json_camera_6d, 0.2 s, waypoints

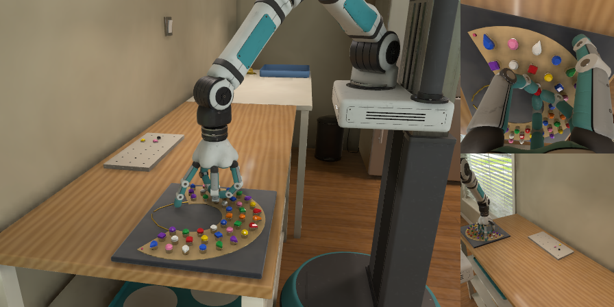R -33 104 923, 1 94 35, 57 28 -77, 9, tips 0 -12 132, 88 -29 145, 8 11 132, -8 10 132, -89 -29 145. Base. Camera 444, -1 -94 -34
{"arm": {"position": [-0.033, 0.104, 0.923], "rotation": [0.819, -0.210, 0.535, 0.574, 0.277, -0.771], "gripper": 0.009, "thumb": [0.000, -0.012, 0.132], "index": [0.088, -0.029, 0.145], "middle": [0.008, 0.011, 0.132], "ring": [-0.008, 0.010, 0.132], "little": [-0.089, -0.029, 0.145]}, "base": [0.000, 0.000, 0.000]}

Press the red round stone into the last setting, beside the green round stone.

{"arm": {"position": [-0.034, 0.111, 0.924], "rotation": [0.822, -0.205, 0.532, 0.570, 0.280, -0.773], "gripper": 0.000, "thumb": [0.000, -0.010, 0.130], "index": [0.089, -0.029, 0.145], "middle": [0.005, 0.008, 0.130], "ring": [-0.004, 0.007, 0.129], "little": [-0.089, -0.028, 0.145]}, "base": [0.000, 0.000, 0.000]}
